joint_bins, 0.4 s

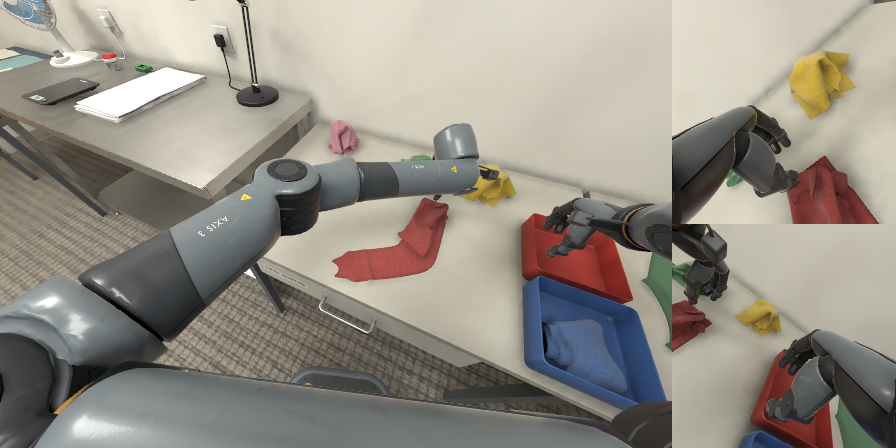R joints 110 134 -115 131 -114 54 -133, 431 -407 934, 8 -3 -100, 92 -37 8, 47, tips 17 15 123, 26 78 124, 6 78 124, -15 79 121. L joints 86 -3 -79 51 55 -59 58, 637 -241 856, -2 1 -100, -93 38 2, 35, tips 17 -21 123, 26 -72 125, 6 -73 124, -15 -73 121. Torso joints 568. Base. Head 6 52. Camera 125 7 1315, 61 6 -79, 10 -99 0

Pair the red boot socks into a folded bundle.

128 128 128 128 128 128 128 124 128 128 128 128 128 128 128 128 128 128 128 128 131 141 133 147 125 121 133 94 128 128 128 128 128 128 128 128 128 128 128 128 128 128 128 128 128 128
